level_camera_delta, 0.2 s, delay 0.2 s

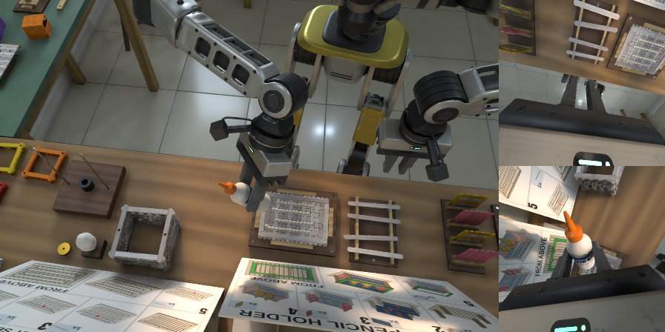R -21 638 291, -29 87 -40, -38 28 88, 37. L 264 655 358, -1 100 0, -99 0 13, 18. Base. Camera 807, -2 87 49, 100 3 0

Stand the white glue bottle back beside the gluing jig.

R478540497496492533495 L500500500 B500500500
